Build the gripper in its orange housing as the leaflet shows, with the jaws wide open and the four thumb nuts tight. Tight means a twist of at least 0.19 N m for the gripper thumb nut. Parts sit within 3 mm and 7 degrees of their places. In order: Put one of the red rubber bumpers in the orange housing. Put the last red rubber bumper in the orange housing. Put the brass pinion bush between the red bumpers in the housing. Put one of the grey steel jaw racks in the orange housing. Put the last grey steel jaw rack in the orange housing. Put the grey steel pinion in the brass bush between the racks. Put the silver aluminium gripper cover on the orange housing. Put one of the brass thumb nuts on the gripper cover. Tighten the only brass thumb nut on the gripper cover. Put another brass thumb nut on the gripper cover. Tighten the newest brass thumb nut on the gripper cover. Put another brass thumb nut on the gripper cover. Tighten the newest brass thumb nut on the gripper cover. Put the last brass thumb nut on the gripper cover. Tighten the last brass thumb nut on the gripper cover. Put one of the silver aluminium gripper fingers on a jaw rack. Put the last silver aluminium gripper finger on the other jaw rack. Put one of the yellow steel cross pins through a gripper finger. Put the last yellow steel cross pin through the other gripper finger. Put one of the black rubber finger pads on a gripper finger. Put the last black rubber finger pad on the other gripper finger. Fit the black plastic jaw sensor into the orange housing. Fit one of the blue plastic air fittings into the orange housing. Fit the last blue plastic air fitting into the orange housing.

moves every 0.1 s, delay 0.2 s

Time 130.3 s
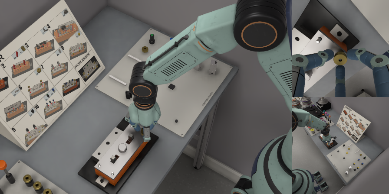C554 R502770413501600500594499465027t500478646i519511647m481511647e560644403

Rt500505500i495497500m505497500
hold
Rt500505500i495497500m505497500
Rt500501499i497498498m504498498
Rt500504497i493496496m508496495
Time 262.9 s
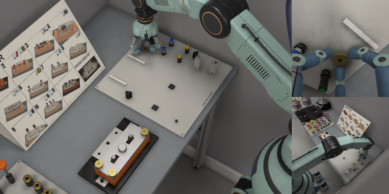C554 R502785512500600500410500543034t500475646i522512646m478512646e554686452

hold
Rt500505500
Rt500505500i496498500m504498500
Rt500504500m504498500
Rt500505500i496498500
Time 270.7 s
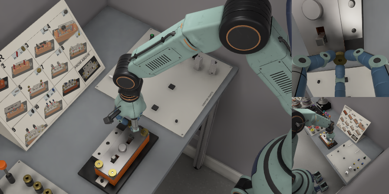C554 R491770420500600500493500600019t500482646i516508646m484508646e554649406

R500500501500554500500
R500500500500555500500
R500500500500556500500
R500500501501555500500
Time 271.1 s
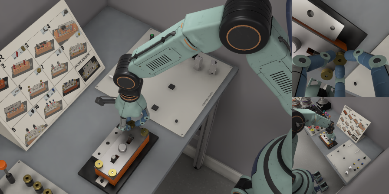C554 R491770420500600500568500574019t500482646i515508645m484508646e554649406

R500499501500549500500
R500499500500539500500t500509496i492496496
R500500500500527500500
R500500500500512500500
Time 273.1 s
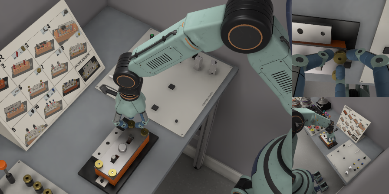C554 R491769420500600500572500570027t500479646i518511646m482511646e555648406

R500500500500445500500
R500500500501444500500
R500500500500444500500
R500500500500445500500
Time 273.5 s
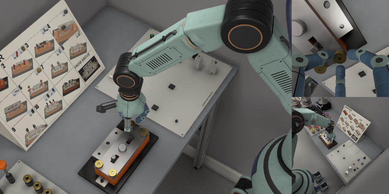C554 R491769420500600500496500600027t500479646i519511647m482511646e555648406

R500500501500445500500
R500500500500444500500
R500500500500444500500
R500500500500445500500
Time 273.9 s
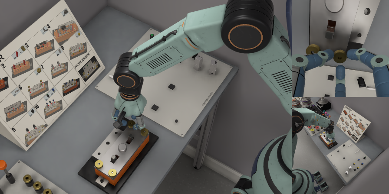C554 R491769420500600500423500564027t500479646i519511647m482511646e555648406

R500500500501445500500
R500500500501445500500
R500500500500445499500
R500500500500445499500
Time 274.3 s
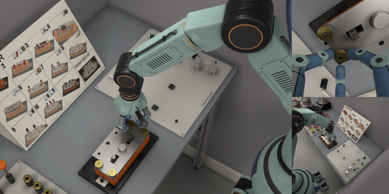C554 R491769420500600500401500487027t500479646i519511647m482511646e555648406

R499501500500444500500
R500500500500444500500
R500500500500445500500
R500500500500445500500
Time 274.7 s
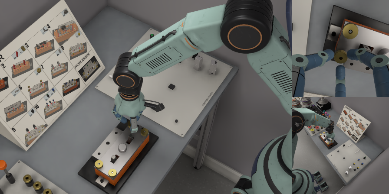C554 R491769420501600500443500418027t500479646i519511647m482511646e554648406

R500500500501445500500
R500500500501444500500
R500500500500445500500
R500500500500444500500
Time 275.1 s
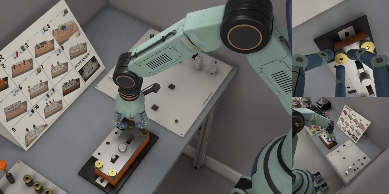C554 R491769420501600500522500402027t500479646i519511647m482511646e554648406

R500500500500447500500
R500502500500455500500
R500504500500466500500
R500503500500482500500
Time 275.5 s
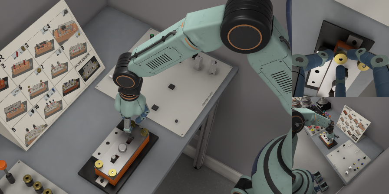C554 R491769420501600500584500446027t500479646i519511647m482511646e554649406

hold
hold
Rt500504500i496497500m504498500
hold
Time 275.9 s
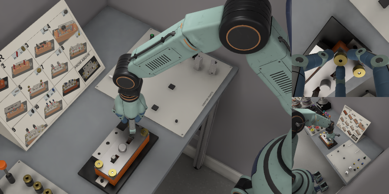C554 R491770420501600500592499460027t500479646i519511647m481511646e554649406

Rt500504500i495497500m501499500
Rt500501500i499499499
Rt500503498i495497497m505497497
Rt500506497i491495495m510495496
R500500500500502500500m509495496
R500500500500512500500t500505498
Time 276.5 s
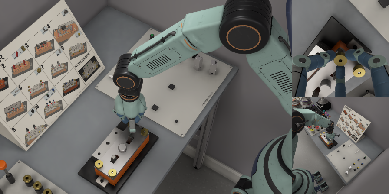C554 R491770420501600500592499460021t500482646i516509647m483510646e554649406

R500500500500526500500
R500500500500540500500i492496497
R500500500500550500500i492497497
R500500500500554500500t500506498i490497496m508494496
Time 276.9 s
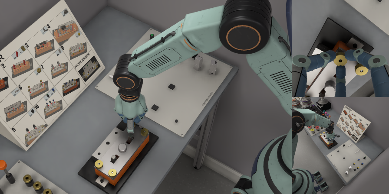C554 R491770420501600500577500436020t500483646i516508646m484510646e554649406

R500500500500555500500i489496495m509493496
R499500500500555500500t500507497i488495494m510492495
R499500500500555500500m509492495
R499500500500555500500i487495494
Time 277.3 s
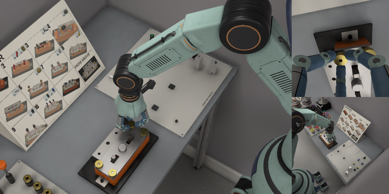C554 R491770420501600500508500400020t500483646i516508647m485510646e554649406

R499500501500555500500i487496494
R499500501500556500500
R499500501500556501500
R499500501500556501500
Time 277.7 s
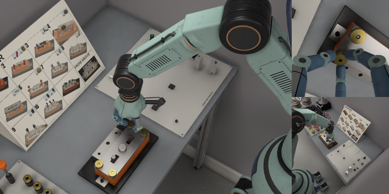C554 R491770420501600500432501427019t500483646i516508646m485510646e554649406

R500500501500556500500
R499500501500556500500
R499500501500556500500
R500500501500556501500
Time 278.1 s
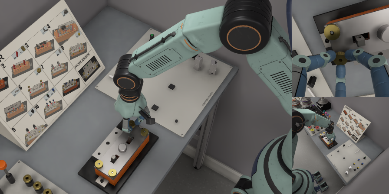C554 R491770420501600500400501502019t500482646i516508646m485509646e554649406

R500500501500555501500
R500500501500556500500
R500500501500555500500
R500500501500555500500
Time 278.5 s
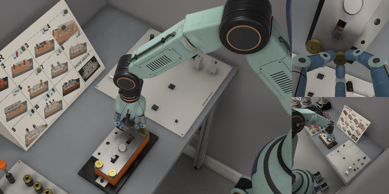C554 R491770420500600500427500568020t500482646i516508646m485509646e554649406

R500500501500555501500
R500500501500556501500
R500500501500555500500
R500500500500555500500
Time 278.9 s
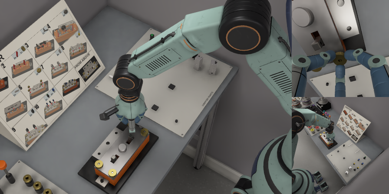C554 R491770420500600500511500599019t500482646i515508646m484509646e554649406

R500500500500555500500t500509496i489497495m509494496
R500500500500556500500
R500500500500554500500
R500500500500545500500
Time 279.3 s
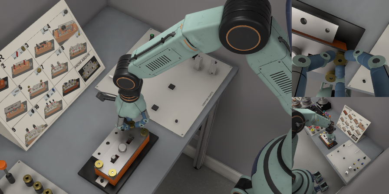C554 R491770420501600500581499559020t500482646i515508646m484509646e554649406

R500500500500533500500
R500500500500519500500
Rt500507497i491496496m508494496
Rt500505498i493497497m507495497
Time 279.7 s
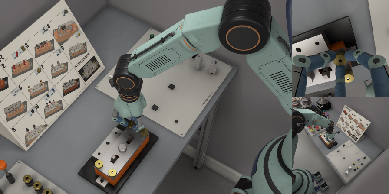C554 R491770420501600500600499503019t500483646i515509646m483509646e554649406

hold
Rt500504499i494498498m505496498
Rt500501499i498499499m502499499
Rt500499500i501500500m499500500
Rt500497500i502501500m498501500
Rt500498500
hold
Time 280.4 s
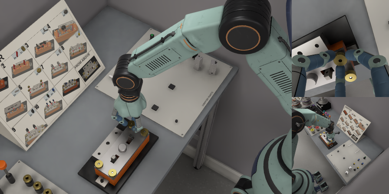C554 R491770420501600500600499501025t500480646i517510647m482510647e554649406

R500500500500498500500i501501500
R500498500500488500500
R500496500500474500500t500499500i501501500
R500497500500460500500
R500499500500451500500
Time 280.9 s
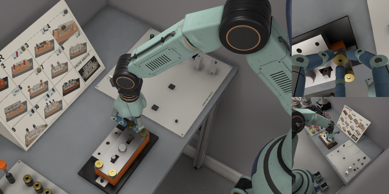C554 R491770420501600500598499520026t500479646i518510647m481510647e554649406

R500499500500446500500
R500500500500444500500
R500500500500445500500
R500500500500445500500
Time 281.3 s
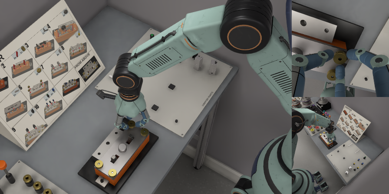C554 R491769420501600500555499584027t500479646i518511647m481510647e554649406

R500500500500444500500
R500500500500444500500
R500500500500444500500
R500500500500445500500
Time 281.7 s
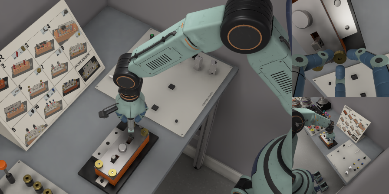C554 R491769420500600500475500597027t500479646i518511647m481510647e554648406

R500500500500446500500
R500500500500446500500
R500500500500445500500
R500500500500444500500
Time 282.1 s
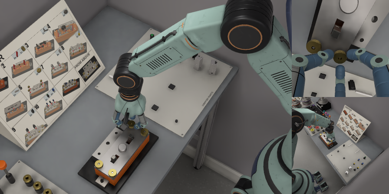C554 R491769420500600500412500548027t500479646i518511647m481510647e554648406

R500500500500445500500
R500500500501445500500
R500500500501445500500
R500500500500445499500
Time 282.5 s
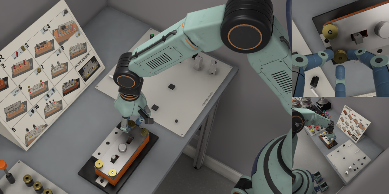C554 R491769420500600500406500466027t500479646i518511647m481510647e554648406

R500500500500444499500
R500500500500444500500
R500500500500445500500
R500500500500445500500
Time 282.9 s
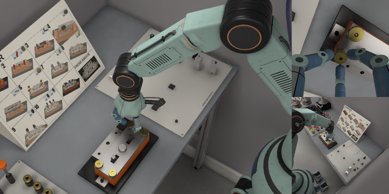C554 R491769420501600500462500408027t500479646i518511647m481510647e554649406

R500500500500444500500
R500500500500445500500
R500500500501445500500
R500500500500447500500
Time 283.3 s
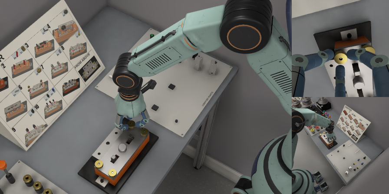C554 R491769420501600500542499409027t500479646i518511647m481510647e554649406

R500502500500456500500
R500504500500466500500
R500504500500481500500
hold
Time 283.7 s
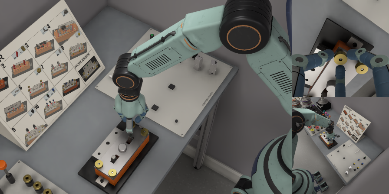C554 R491770420501600500587499451027t500479646i518511647m481510647e554649406

hold
hold
Rt500504500i495497500m505498500
hold
Rt500504501i495497500m502499500
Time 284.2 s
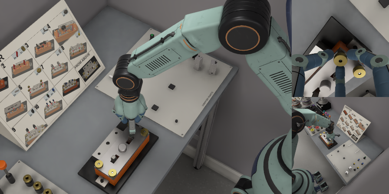C554 R491771420501600500592499460027t500479646i518511647m481510647e553649406

Rt500501500i498499499m503499499
Rt500503498i494496496m507496496
Rt500506496i490494494m512494494
Rt500508496i488493493m513493493
Ri488494494
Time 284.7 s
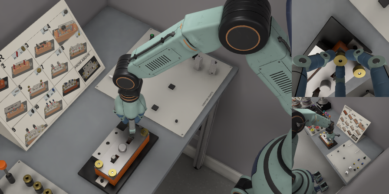C554 R491771420501600500592499460021t500482646i516509647m483509647e553649406

R500499500500507500500
R500499500500519500500
R500499500500533500500m512494494
R500499500500545501500m511493495
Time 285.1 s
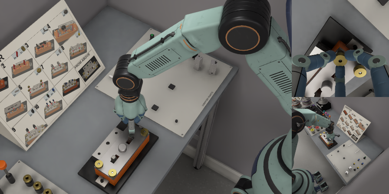C554 R491771420501600500585499448020t500482646i516508646m484510646e553649406

R500499500500552501500
R499499500500555500500
R499499501500555500500
R499500501500556500500i487496494m510492494
